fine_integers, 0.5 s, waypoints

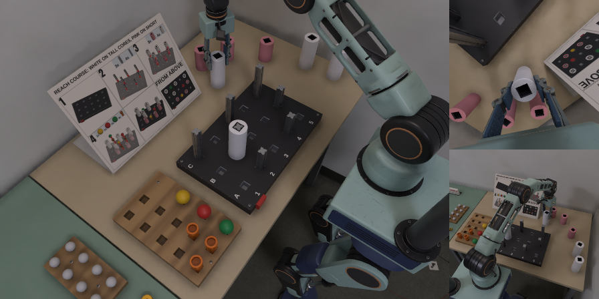R 654 -162 107, 0 0 -100, 49 87 0, 50. Camera 84 574 929, 33 -46 -82, -80 -59 0
65399,-16173,10741,7971,30383,-52,5020

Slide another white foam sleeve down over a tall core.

65233,-15916,15937,7922,30385,-50,4045
